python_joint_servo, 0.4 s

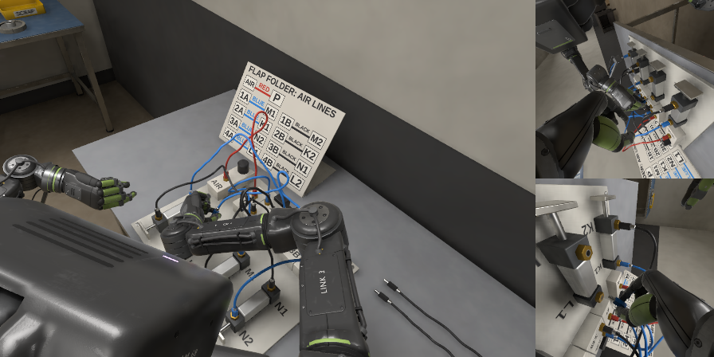R joints 82 -2 -112 89 17 -81 42, 539 71 99, 63 -51 -58, 63 78 0, 2, tips 16 35 124, 17 58 125, 6 45 62, -10 44 56, -22 42 51. L joints 34 62 -33 82 -41 73 18, 505 281 176, 71 -62 -34, 66 76 0, 11, tips 15 -28 124, 15 -66 125, 6 -43 74, -10 -40 66, -21 -39 60. Torso joints 460. Base. Camera -16 -129 826, 70 8 -71, 17 -98 6
right.servo_j([1.425, -0.032, -1.949, 1.550, 0.301, -1.405, 0.739])
right.gripper.move(0.002)
right.move_thumb(0.016, 0.035, 0.124)
right.move_index(0.017, 0.058, 0.125)
right.move_middle(0.006, 0.045, 0.062)
right.move_ring(-0.010, 0.044, 0.056)
right.move_little(-0.022, 0.042, 0.051)
left.servo_j([0.588, 1.074, -0.571, 1.427, -0.710, 1.275, 0.309])
left.gripper.move(0.011)
left.move_thumb(0.015, -0.028, 0.124)
left.move_index(0.015, -0.066, 0.125)
left.move_middle(0.006, -0.043, 0.074)
left.move_ring(-0.010, -0.040, 0.066)
left.move_little(-0.021, -0.039, 0.060)
torso.move(0.460)
base.move(0.000, 0.000, 0.000)

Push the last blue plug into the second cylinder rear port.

right.servo_j([1.351, -0.040, -1.948, 1.513, 0.181, -1.450, 0.693])
right.gripper.move(0.000)
right.move_thumb(0.016, 0.051, 0.118)
right.move_index(0.019, 0.044, 0.120)
left.servo_j([0.586, 1.072, -0.572, 1.424, -0.711, 1.275, 0.304])
left.move_index(0.015, -0.065, 0.125)
left.move_middle(0.006, -0.044, 0.074)
torso.move(0.462)
